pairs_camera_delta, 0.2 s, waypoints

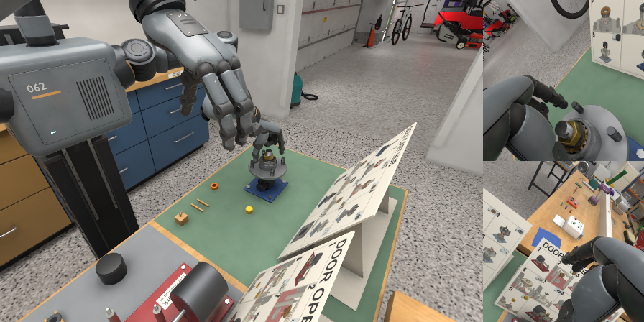R -40 -60 347, 0 82 57, 78 36 -52, 96, tips 17 -13 122, 29 106 123, 6 107 125, -18 107 121. L 83 -23 764, 2 81 58, -81 35 -46, 54, tips 17 1 123, 28 -96 126, 6 -44 75, -13 -40 66. Camera 554, 0 -82 -57

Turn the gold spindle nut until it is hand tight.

R: position x=+0 y=+0 z=-1 | L: position x=+0 y=+0 z=+0 grip=-25 thumb thumb_x=+0 thumb_y=-20 thumb_z=+0 index index_x=-1 index_y=+15 index_z=-1 middle middle_x=+0 middle_y=-1 middle_z=+0 ring ring_x=+0 ring_y=+0 ring_z=+0
